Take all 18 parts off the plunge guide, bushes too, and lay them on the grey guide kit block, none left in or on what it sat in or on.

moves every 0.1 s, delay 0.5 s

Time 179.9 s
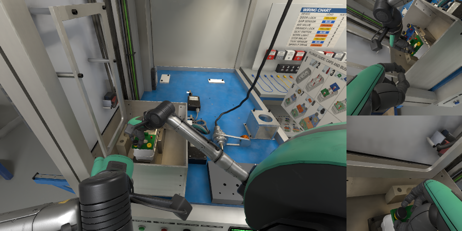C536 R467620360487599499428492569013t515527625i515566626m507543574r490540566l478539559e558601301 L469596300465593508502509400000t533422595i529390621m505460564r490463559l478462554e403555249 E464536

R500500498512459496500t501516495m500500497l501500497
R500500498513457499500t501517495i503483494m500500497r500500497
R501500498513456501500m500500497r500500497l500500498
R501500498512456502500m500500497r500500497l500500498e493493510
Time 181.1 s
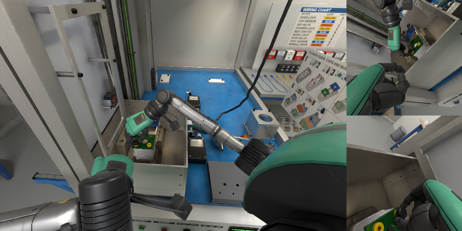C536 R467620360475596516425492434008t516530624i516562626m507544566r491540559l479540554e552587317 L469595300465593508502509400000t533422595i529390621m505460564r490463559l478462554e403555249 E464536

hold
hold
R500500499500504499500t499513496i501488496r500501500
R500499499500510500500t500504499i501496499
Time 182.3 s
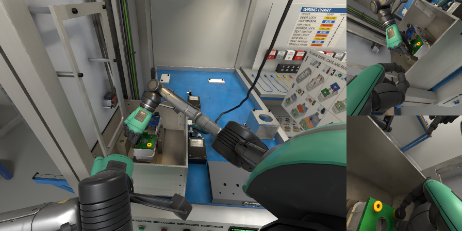C536 R467620360469594510450493414012t516527625i516564626m507545563r490541556l478542551e550586318 L469595300465593508502509400000t533422595i529390621m505460564r490463559l478462554e403555249 E464536

R498499503484555503500m500498507r500499505l501498506
R500500504483555506500t499501500l500500504
R502500503483554511500m499500502r500501504l500500503
R503500502483553515500m499500502l500500502
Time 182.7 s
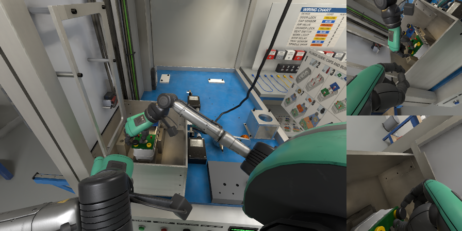C536 R467619359487596524403492479016t517525625i516567626m507545563r490541556l478541551e563592309 L469595300465593508502509400000t533422595i529390621m505460564r490463559l478462554e403555249 E464536

R504502501486552519500m500500502e480527461
R505503500490550521500m500500502r500500502
R504502499494542517500m500501502l501500501
R503501498498532511500r500499501
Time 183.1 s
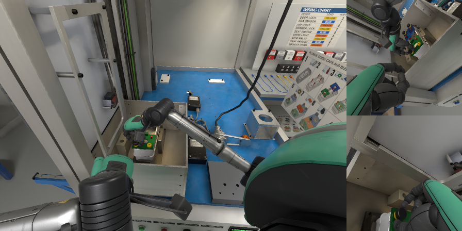C536 R467619360493600506419491558014t516526625i515567626m507542571r490540562l478540557e558600301 L469596300465593508502509400000t533422595i529390621m505460564r490463559l478462554e403555249 E464536

R501501499500518505500
R500502500500506501500m500501501l500499501
hold
hold
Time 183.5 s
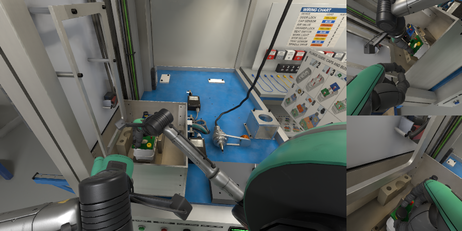C536 R467619360465594502484492598014t515526625i515568626m506542573r490541565l478540558e549610284 L469595300465593508502509400000t533422595i529390621m505460564r490463559l478462554e403555249 E464536

Rt500504500i500496500
R499499500500498499500t500506500i500494500
R499499501500496498500t499506500i500494500
R500499501500493498500t500501500
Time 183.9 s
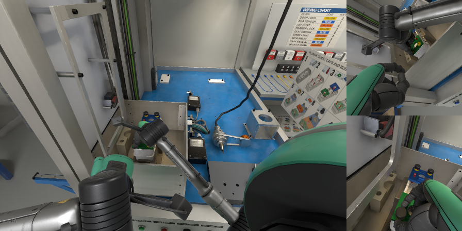C536 R468620360459591510507492599015t515526625i515568626m506543574r490540566l479539560e546612280 L469595300465593508502509400000t533422595i529390621m505460564r490463559l478462554e403555249 E464536

R500500501500484495500t501508498i501493498m500500499r500500499l500500499
R499500502501474492500t501514496i502488496m500500497r500500497l501500497
R497500502504465488500t501518494i503484494
R496499501507458485500m500500497r500500497l501501497
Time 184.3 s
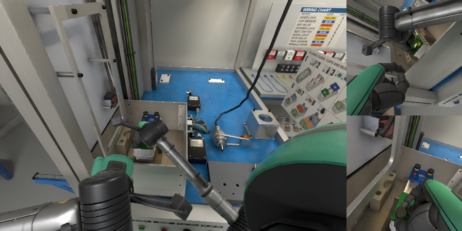C536 R467620360460591509503492600010t515529625i515564626m506544574r490540566l479539560e547612281 L469595300465593508502509400000t533422595i529390621m505460564r490463559l478462554e403555249 E464536

R496499500510454485500m500500497r500500497l501500497
R497499499512453487500t500516495m500500497r500500497l501500498
R497500499513453490500m500500497r500500497l500500498
R498500498513453493500
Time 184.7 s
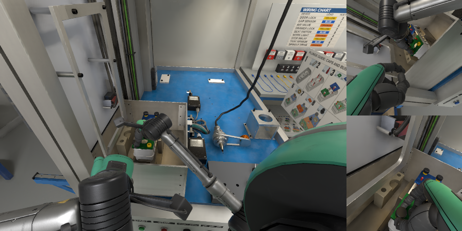C536 R467620360468595500475492596008t516530625i515562626m506544573r490540564l479539558e553608290 L469595300465593508502509400000t533422595i529390621m505460564r490463559l478462554e403555249 E464536

R499500497514452497500m500500497r500501497l500500498
R500501497514452499500
R501501498514452502500m500500497l500501498
R502501498513452504500e490492510
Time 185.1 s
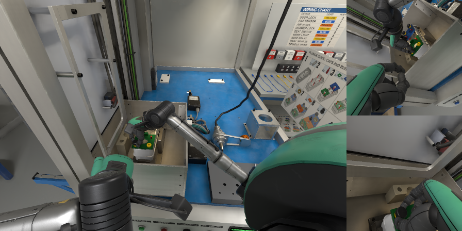C536 R467620360491600501418492557008t516530624i516562625m507544569r490540561l480539555e559598304 L469595300465593508502509400000t533422595i529390621m505460564r490463559l478462554e403555249 E464536

R502501499508451504500m500501497r499501499
R501501501504451503500
R500501501502450502500r500501499l500501499
R500501501501452502500
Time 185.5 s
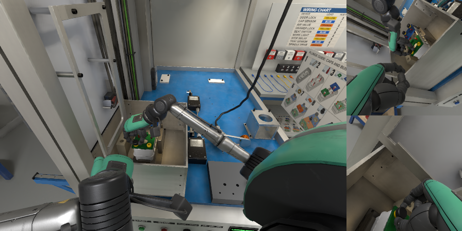C536 R467620360490598516401492488008t516530624i516562625m507544566r491540558l479539553e560591311 L469595300465593508502509400000t533422595i529390621m505460564r490463559l478462554e403555249 E464536

R500501501500459501500
R499501501501469500500r499502499l500501500
R499500500501483500500
hold
